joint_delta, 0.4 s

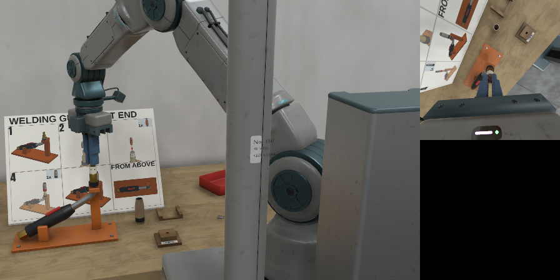R joints -41 39 -11 83 8 59 82, 546 327 1005, 0 1 -100, -81 -59 0, 7. Torso joints 555. Base. Camera -571 330 1373, 93 -25 -28, -26 -97 1

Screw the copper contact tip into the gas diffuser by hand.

R459506437502547503748515
